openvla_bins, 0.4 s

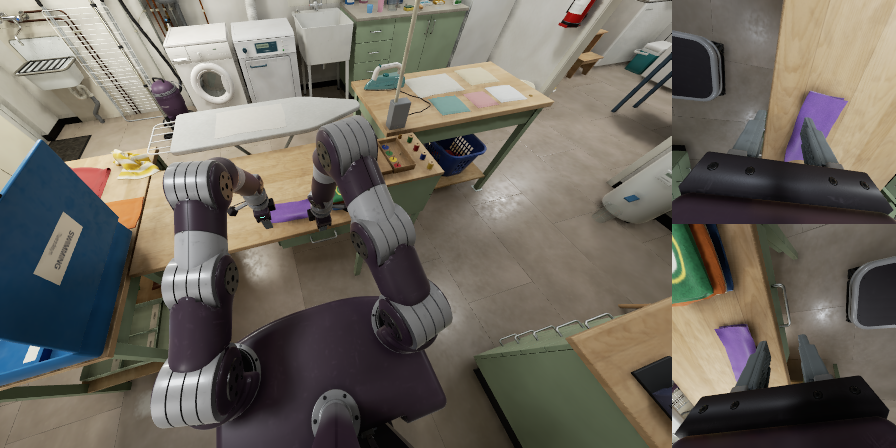R -57 -6 858, -7 34 94, 28 91 -31, 40. L -265 -18 866, -4 44 90, -28 -87 41, 50. Base. Camera 1642, 0 -56 -83

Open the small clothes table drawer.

126 126 130 128 128 128 110 127 127 131 128 128 128 135 127 128 128
